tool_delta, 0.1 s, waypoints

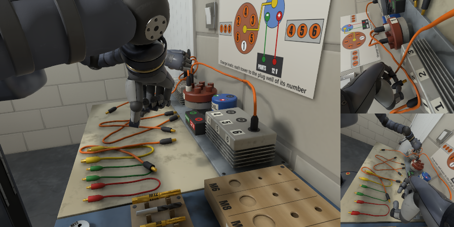R -71 177 407, -17 99 2, 13 0 99, 12, tips 17 28 107, 17 66 108, 6 43 74, -10 40 66, -22 39 60. L 73 193 951, 71 45 54, -61 0 79, 4, tips 19 -33 108, 18 -57 109, 7 -45 63, -10 -43 56, -22 -42 50. Base. Camera 321, -2 37 93, 100 6 0

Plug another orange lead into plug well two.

R499499499500500500501t499499501i500500500m500500500l500500500 L502500501500500500496t500486492i503514491m500500499r500499500l500499499 B500500500
